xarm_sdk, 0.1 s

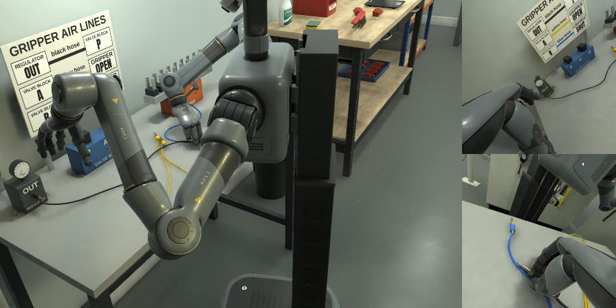R 320 -250 867, -8 -5 -100, -59 81 0, 14, tips 17 31 124, 25 61 124, 6 62 124, -13 40 67. L 456 300 1138, 0 0 -100, -91 42 0, 96, tips 17 13 122, 29 -106 123, 6 -107 125, -18 -107 121. Base. Camera -122 1115 1687, 19 -83 -53, -98 -19 -6
right.set_servo_cartesian([320.0, -249.5, 866.6, 179.8, -5.3, -144.0])
right.set_gripper_position(121)
right.move_thumb(16.7, 31.3, 123.6)
right.move_index(24.8, 61.0, 124.5)
right.move_middle(5.6, 61.8, 124.1)
right.move_ring(-13.1, 40.1, 66.9)
left.set_servo_cartesian([456.2, 299.6, 1137.7, 179.8, 0.2, -114.8])
left.set_gripper_position(850)
left.move_thumb(16.8, 12.6, 122.0)
left.move_index(29.1, -106.0, 123.5)
left.move_middle(5.6, -106.9, 124.6)
left.move_ring(-18.0, -107.0, 121.0)
base.move(0.0, 0.0, 0.0)

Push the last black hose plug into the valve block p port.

right.set_servo_cartesian([320.3, -250.9, 864.5, 180.0, -5.5, -144.1])
right.set_gripper_position(0)
right.move_thumb(16.7, 36.2, 123.6)
right.move_index(24.9, 61.7, 124.1)
right.move_middle(5.6, 57.9, 124.4)
right.move_ring(-13.2, 40.1, 67.1)
left.set_servo_cartesian([456.7, 299.0, 1137.8, 179.8, 0.2, -114.8])
